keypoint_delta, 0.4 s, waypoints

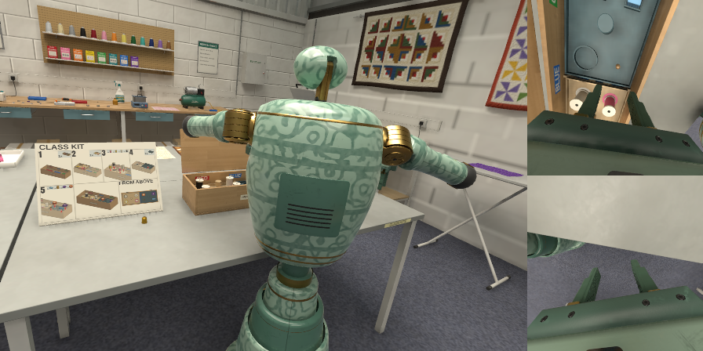R 554 376 1184, 1 100 -1, 59 0 80, 55. L -4 401 1305, 0 100 0, 50 0 -87, 47. Base. Camera 1368, 3 31 95, 99 -10 0

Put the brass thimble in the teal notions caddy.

R500500500500500500500500500 L360503417498500503502501495 B500500500
